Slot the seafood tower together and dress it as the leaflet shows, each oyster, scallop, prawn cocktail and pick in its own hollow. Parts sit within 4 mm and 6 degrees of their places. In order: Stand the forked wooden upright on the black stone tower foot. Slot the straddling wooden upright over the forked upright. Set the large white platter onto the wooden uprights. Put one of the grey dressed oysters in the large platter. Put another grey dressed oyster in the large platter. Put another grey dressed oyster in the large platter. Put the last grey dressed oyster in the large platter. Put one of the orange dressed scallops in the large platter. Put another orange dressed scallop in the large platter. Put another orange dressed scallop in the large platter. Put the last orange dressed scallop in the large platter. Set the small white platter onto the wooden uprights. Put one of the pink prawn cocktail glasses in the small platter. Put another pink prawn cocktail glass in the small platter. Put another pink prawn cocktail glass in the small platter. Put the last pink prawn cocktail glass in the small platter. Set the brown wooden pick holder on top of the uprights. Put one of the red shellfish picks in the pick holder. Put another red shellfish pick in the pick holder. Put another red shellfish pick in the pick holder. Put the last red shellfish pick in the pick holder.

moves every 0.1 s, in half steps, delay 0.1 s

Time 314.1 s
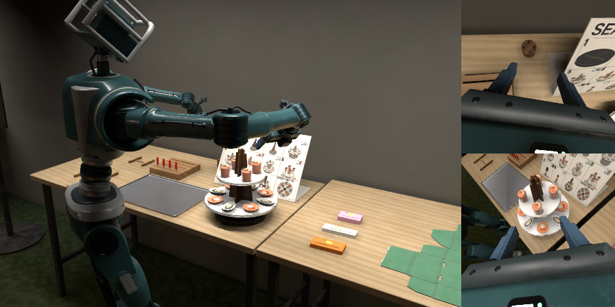C519 R532609599467565569590500543075e501569503 L477642754544579543568502427073e379584717

L549506576509492487500
L541506566508492489500
L532506552507494490500
L522504538505496493500
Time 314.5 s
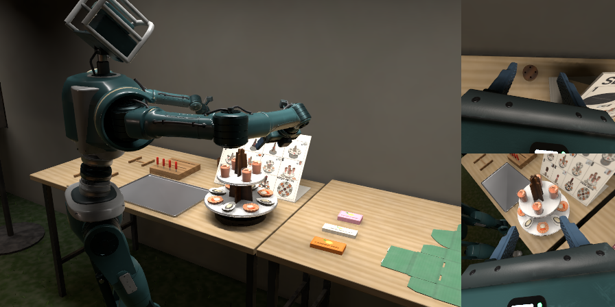C519 R532610599467565569590500543075e501569503 L486644770548572550572500431073e391588715

L512502518
hold
hold
hold
